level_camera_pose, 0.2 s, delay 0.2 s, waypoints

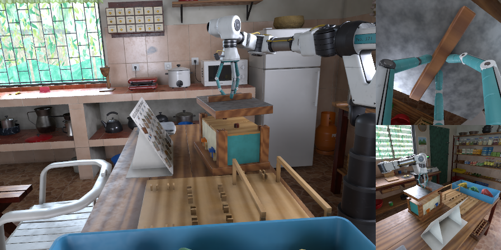R 178 201 1233, 0 100 1, -18 -1 98, 28, tips 0 -19 202, 17 12 201, -17 11 202. Base. Camera 496, -1 26 97, 100 4 0
R545550558500600501482499598028t500500500i500500500m500500500 B500500500

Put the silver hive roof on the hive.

R545555556500600501482499598013t500525491i498483497m501482497
